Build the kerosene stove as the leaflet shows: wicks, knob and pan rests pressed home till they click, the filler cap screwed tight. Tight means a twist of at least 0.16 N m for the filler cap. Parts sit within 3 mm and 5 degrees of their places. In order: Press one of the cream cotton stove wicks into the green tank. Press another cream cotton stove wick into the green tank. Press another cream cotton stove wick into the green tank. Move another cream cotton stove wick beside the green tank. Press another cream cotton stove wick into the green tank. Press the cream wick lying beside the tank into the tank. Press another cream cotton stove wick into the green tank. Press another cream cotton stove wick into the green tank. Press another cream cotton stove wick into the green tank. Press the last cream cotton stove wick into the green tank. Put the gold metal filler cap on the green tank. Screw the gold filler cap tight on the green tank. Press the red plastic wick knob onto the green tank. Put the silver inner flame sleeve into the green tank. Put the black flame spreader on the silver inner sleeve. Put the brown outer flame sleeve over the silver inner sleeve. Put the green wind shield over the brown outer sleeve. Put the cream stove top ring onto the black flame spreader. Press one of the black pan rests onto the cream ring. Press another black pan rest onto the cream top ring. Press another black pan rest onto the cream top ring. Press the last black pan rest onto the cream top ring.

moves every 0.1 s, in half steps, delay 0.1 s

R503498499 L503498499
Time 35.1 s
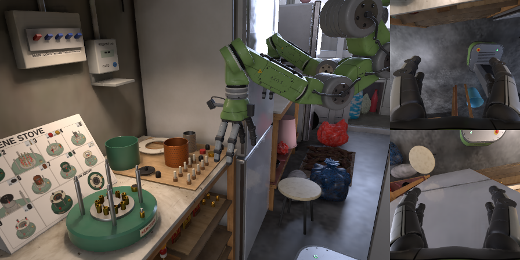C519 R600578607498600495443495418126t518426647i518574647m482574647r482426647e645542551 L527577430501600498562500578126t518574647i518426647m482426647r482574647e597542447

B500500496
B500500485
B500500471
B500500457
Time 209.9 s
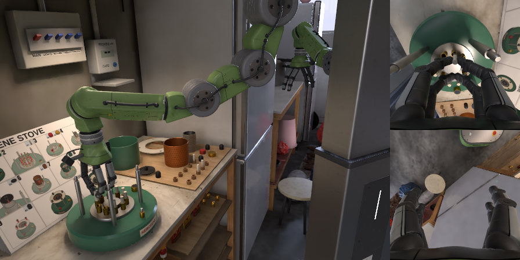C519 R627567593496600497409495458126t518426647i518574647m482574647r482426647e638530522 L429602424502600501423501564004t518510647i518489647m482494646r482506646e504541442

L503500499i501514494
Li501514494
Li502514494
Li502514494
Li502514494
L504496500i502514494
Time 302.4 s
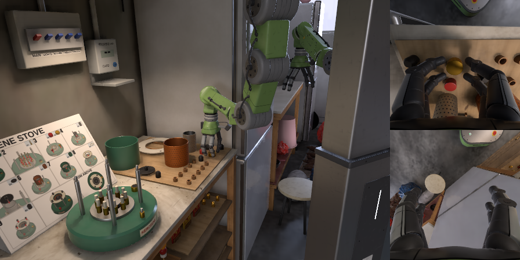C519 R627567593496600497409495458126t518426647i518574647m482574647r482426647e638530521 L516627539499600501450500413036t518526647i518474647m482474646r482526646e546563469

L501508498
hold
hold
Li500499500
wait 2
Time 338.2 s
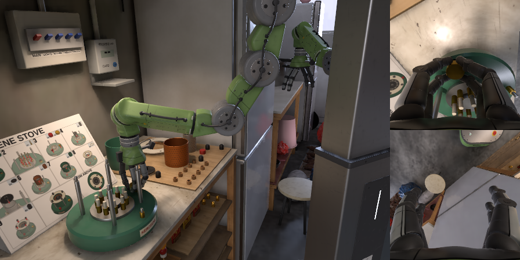C519 R627567592496600497409495458126t518426647i518574647m482574647r482426647e638530521 L447617453498600499562500421005t520509644i518488645m482487646r482514645e524560453

L502494497500516500500
L504494498500532500500
L504494498500538500500
L502494497501534498500
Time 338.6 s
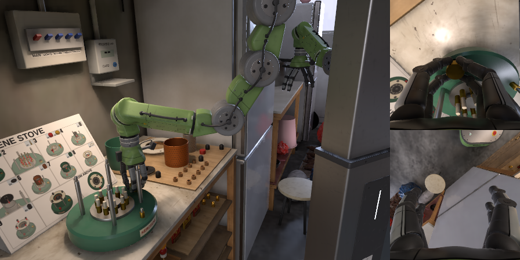C519 R627567593496600497409495458126t518426647i518574647m482574647r482426647e638530521 L447617453498600499550500413005t520508644i518488645m482487646r482514645e524560453

L502494497500522500500
hold
hold
L501494498500516500500
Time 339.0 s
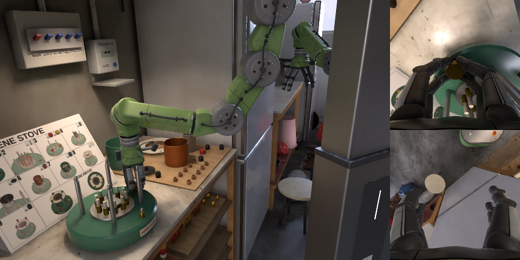C519 R627567593496600497409495458126t518426647i518574647m482574647r482426647e638530521 L448617453498600499538500407004t520508644i518488645m482487646r482514645e524560453

L501494498500530500500
L502494497500536500500
L502494497500536500500
L502494497500522500500
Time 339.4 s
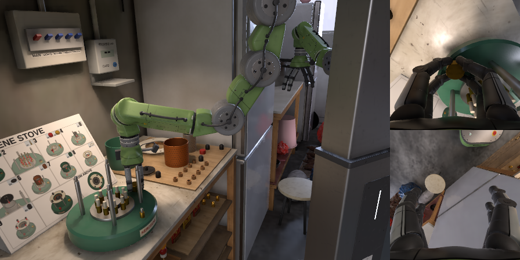C519 R627567592496600497409495458126t518426647i518574647m482574647r482426647e638530521 L448617453498600500521500402004t520508644i518488645m482487646r482514645e524560453

hold
hold
L501494498500516500500
L501494498500532500500
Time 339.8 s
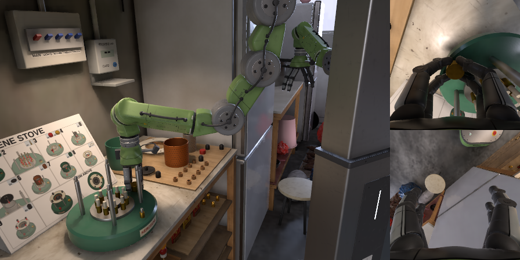C519 R627567593496600497409495458126t518426647i518574647m482574647r482426647e638530521 L448617453498600500510501400004t520508644i518488645m482487646r482514645e524560453

L502494497500538500500
L502494497500534500500
L501494498500522500500
hold
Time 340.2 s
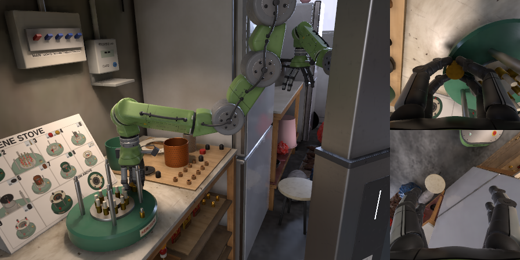C519 R627567593496600497409495458126t518426647i518574647m482574647r482426647e638530521 L448617452498600501484501401004t520508644i518488645m482487646r482514645e524559453

hold
L501494498500514500500
L502494497500530500500
L501494498500538500500
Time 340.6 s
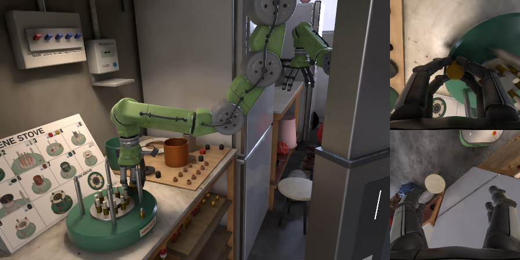C519 R627567592496600497409495458126t518426647i518574647m482574647r482426647e638530521 L448617452498600501476501403004t520508644i518488645m482487646r482514645e524559453

L501494498498536499500
L501494498500522500500
hold
hold
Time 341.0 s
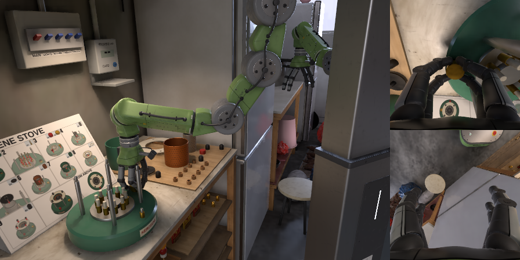C519 R627567592496600497409495458126t518426647i518574647m482574647r482426647e638530521 L448617452499600502456501410004t520508644i518488645m482487646r482514645e524559453

L501496498
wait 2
Lt499489494i500522489m500523488r500476488
L501494498t499500498i500509495m500510495r500490495
L501492498t499512502i500493500m500494500r500505500
L501490498t498516502i500487501m500488501r500511501
L500488500t499516502i500486501m500488501r500511501
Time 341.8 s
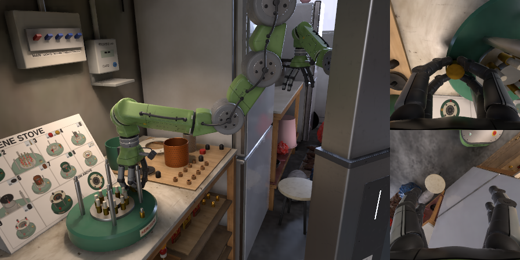C519 R627567593496600497409495458126t518426647i518574647m482574647r482426647e638530521 L448617452499600502456501410010t521512644i518486645m482485645r482515645e524559453

L503496499498496499500t499508501i500490501
L503500499498480499500t499501501i500497501m500497501r500503501
L503500499500460500500i500501500
L503500499500434500500i500502500m500501500r500499500
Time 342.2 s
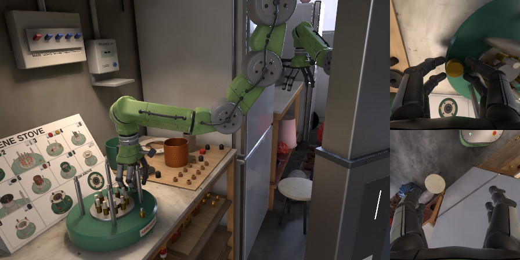C519 R627567592496600497409495458126t518426647i518574647m482574647r482426647e638530522 L447615452498600501466500406037t519526647i518473647m482474647r482526647e523559453

L503500499500414500500
L503498499500406500500
L503498499500404500500
L501498498500404500500
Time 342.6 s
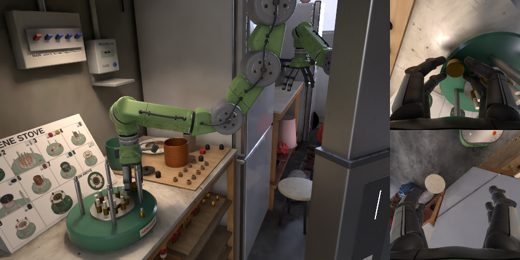C519 R627567592496600497409495458126t518426647i518574647m482574647r482426647e638530521 L447615453498600500528500404034t518525647i518475646m482475647r482525647e523559453

L501498498500404500500
L503498499500404500500
L503498499499404502500
L503498499499404502500
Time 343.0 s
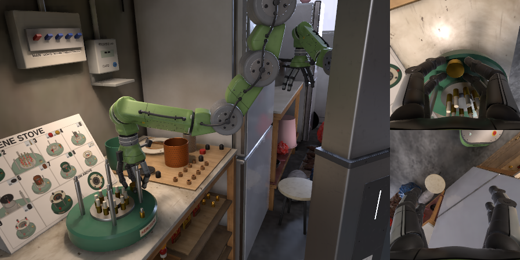C519 R627567592496600497409495458126t518426647i518574647m482574647r482426647e638530521 L447615453499600498584500446034t518525647i518475646m482475647r482525647e523560453

L503498499502404501500
L501498498502404501500
L501498498500406500500
L503498499500424500500
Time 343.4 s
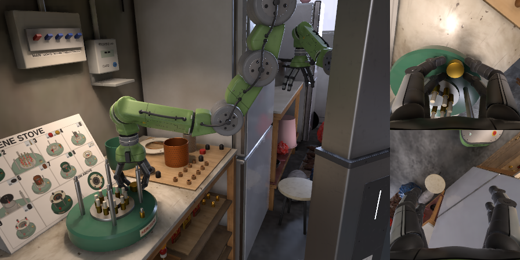C519 R627567592496600497409495458126t518426647i518574647m482574647r482426647e638530521 L446615453500600498599500514034t518525647i518475646m482475647r482525647e523560453

L503498499500446500500
L503498499500470500500
hold
hold
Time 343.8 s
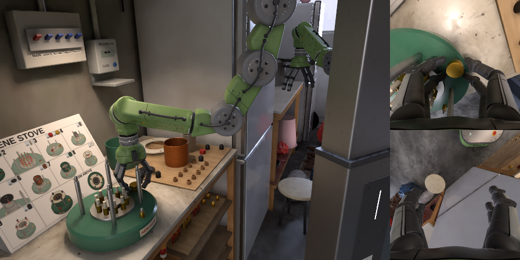C519 R627567592496600497409495458126t518426647i518574647m482574647r482426647e638530521 L446615453501600498588500547034t518525647i518475646m482475647r482525647e523560453

hold
hold
L501500498
L501502498
hold
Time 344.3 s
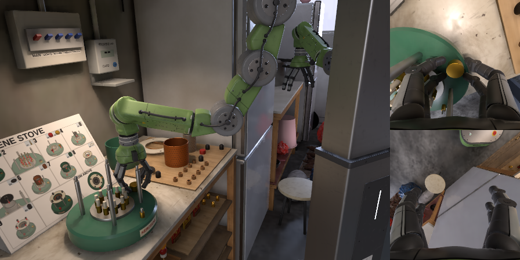C519 R627567592496600497409495458126t518426647i518574647m482574647r482426647e638530521 L446616453501600498588500547034t518525647i518475646m482475647r482525647e523560453

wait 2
Lt500494500i500505500m500505500r500495500
hold
Lt500494499i500505500m500505500r500495500
Lt500494499i500505500m500505500r500495500
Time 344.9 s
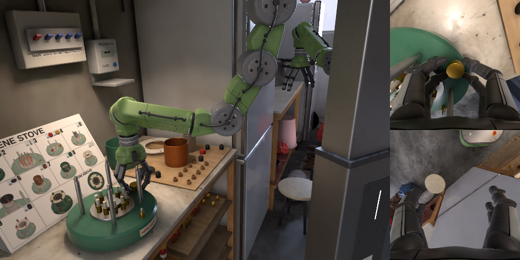C519 R627567592496600497409495458126t518426647i518574647m482574647r482426647e638530521 L446616453501600498588500547025t518520647i518479646m482479647r482521647e523560453

Lt500494500i500505500m500505500r500495500
Li500505500m500505500r500495500
Lt500501500i500505500m500505500r500498500
Li500505500m500501500r500500499
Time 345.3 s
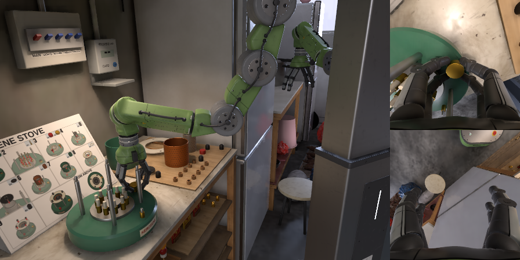C519 R627567593496600497409495458126t518426647i518574647m482574647r482426647e638530521 L446616453501600498588500547015t518516647i518484647m482484647r482517647e523560453

L501500498t500494498i500505498m500506498r500493498
Lt500485495i500515494m500516493r500481493
L503500499t500479491i500524488m500526487r500471487
L503500499t500479490i500527486m500528486r500470485
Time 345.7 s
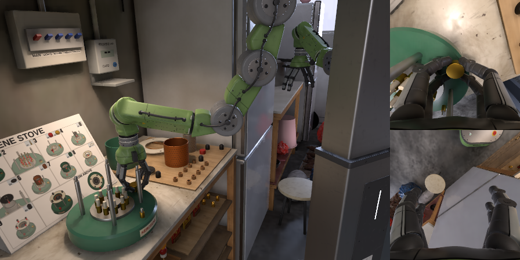C519 R627567592496600497409495458126t518426647i518574647m482574647r482426647e638530521 L446616453501600498588500547010t519512646i518487646m482486646r482514646e523560453

L501500498i500527485m500527485r500472485
L501500498t499482491
Li500526486m500527486
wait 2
L501500498500514500500
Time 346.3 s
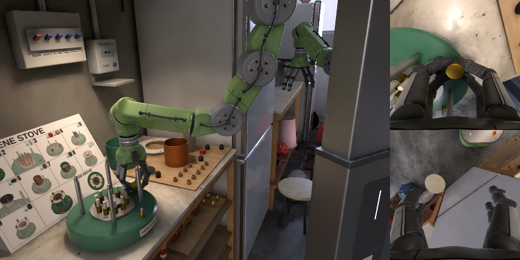C519 R627567592496600497409495458126t518426647i518574647m482574647r482426647e638530521 L446616453501600498588500547007t519511646i518488645m482487646r482514646e523560453

L501500498500530500500
L501500498499538502500
L501500498499538502500
L501500498500538500500
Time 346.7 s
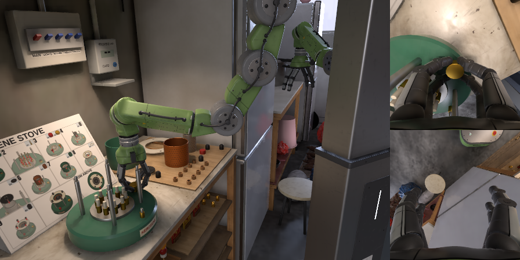C519 R627567593496600497409495458126t518426647i518574647m482574647r482426647e638530521 L446616453500600497596501527007t520511645i518488645m482487646r482514646e523560453

L501500498502534501500
L501500498502522501500
L501500498500508500500
hold
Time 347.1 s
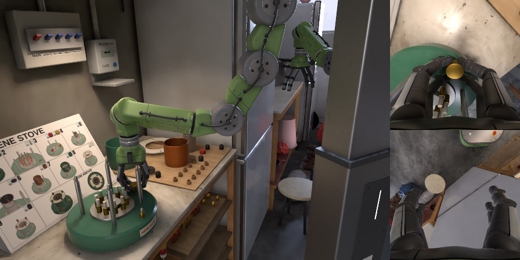C519 R627567592496600497409495458126t518426647i518574647m482574647r482426647e638530521 L447616453500600498600501507007t520510645i518488645m482487646r482514646e523560453

hold
L501500498500514500500
L501500498500530500500
L501500498500538500500
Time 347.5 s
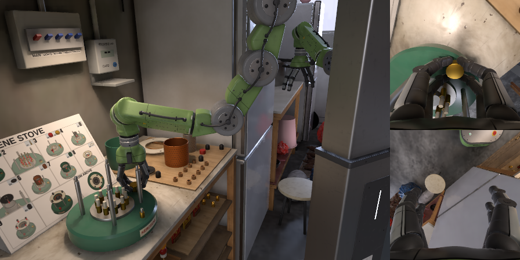C519 R627567593496600497409495458126t518426647i518574647m482574647r482426647e638530521 L447616453500600498600500500006t520510645i518488645m482487646r482514646e523560453

L501500498500538500500
L501500498502538501500
L501500498502534501500
L501500498500522500500
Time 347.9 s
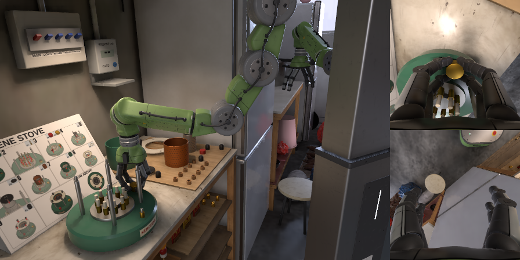C519 R627567593496600497409495458126t518426647i518574647m482574647r482426647e638530521 L447616453499600498596500472006t520510645i518488645m482487646r482514646e524560453

Lt498484492i501526486m501526486r501472485
Li501526486m501526486r501472485
Li501526486m501526486r501472485
L501500498500502500500i501526486m501526486r501472485
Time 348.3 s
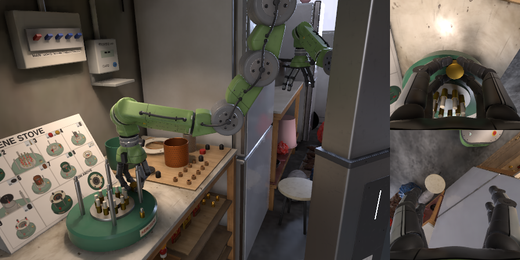C519 R627567593496600497409495458126t518426647i518574647m482574647r482426647e638530522 L447616453499600498594500466006t520510645i518488645m482487645r482514646e523560453

L501500498500516500500i502526486m502526486r502472485
L501500498502530501500i502526486m502526486r502472485
L501502498502536501500i502526486m502526486r502472485
L501502498500536500500i502526486m502526486r502472485
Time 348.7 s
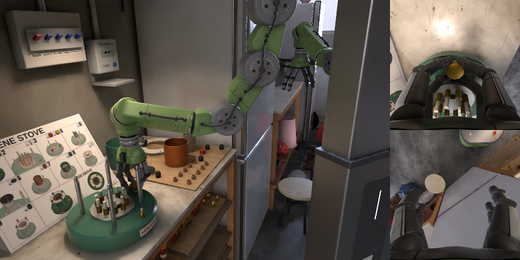C519 R627567593496600497409495458126t518426647i518574647m482574647r482426647e638530521 L447616453499600499586501449006t520510645i518488645m482488645r482514646e524560453

L503500499500536500500i502526486m502526487r502472485
L503500499500536500500i502526486m502526487r502472485
L501502498500522500500i502526486m502526487r502472485
L501500498500508500500i502526486m502526487r502472485
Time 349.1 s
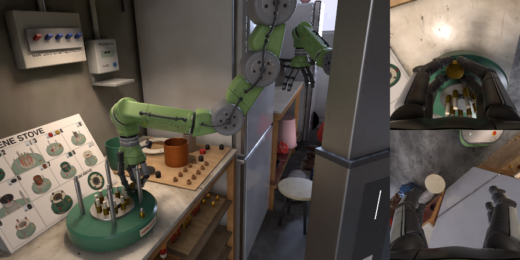C519 R627567592496600497409495458126t518426647i518574647m482574647r482426647e638530522 L447616453498600499573500432006t520510645i518488645m482488645r482514646e524560453

L503500499i502526486m502525487r502472485
Li502526486m502525487r502473485
L503500499500502500500i502526486m502525487r502473485
L503500499500514500500i502526486m502525487r502473486
L503500499500528500500t497485492i502526486m502525487r502473486
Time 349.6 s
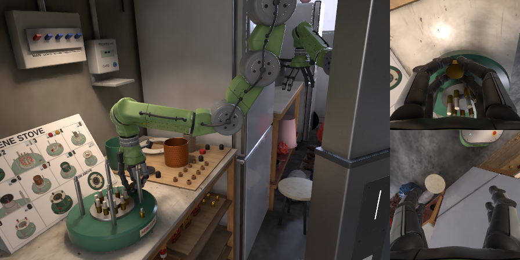C519 R627567592496600497409495458126t518426647i518574647m482574647r482426647e638530521 L447616453498600499571500429006t520510645i518488645m482488645r482513645e524560453

L503500499500536500500i502526486m502525487r502473486
L503500499500538500500i502526486m503525487r502473486
L503500499500538500500i503526486m503525487r503473486
L503500499500536500500i503526486m503525487r503473486
